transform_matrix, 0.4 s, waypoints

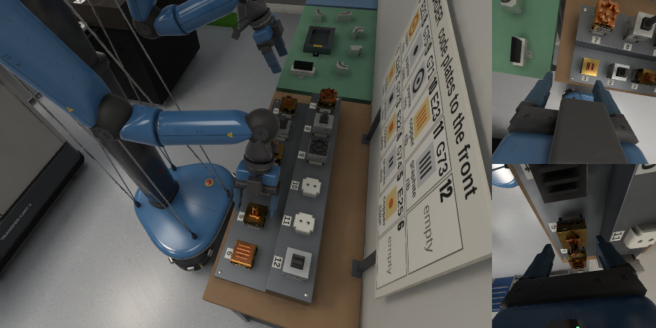R 506 -184 73, 5 -41 -91, 99 12 0, 80. L 424 281 169, 42 3 -90, 7 -100 0, 80. Base. Camera 622 -439 685, -25 50 -83, 93 36 -7
right matrix: -0.107 0.993 0.048 0.506 0.906 0.118 -0.407 -0.184 -0.409 0.000 -0.912 0.073; gripper: 0.080
left matrix: 0.903 0.071 0.424 0.424 0.062 -0.997 0.033 0.281 0.426 -0.004 -0.905 0.169; gripper: 0.080
base: 0.000 0.000 0.000

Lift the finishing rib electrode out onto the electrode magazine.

right matrix: -0.439 0.877 0.195 0.501 0.800 0.480 -0.360 -0.209 -0.410 -0.003 -0.912 0.108
left matrix: 0.903 0.071 0.425 0.424 0.062 -0.997 0.034 0.281 0.426 -0.004 -0.905 0.170
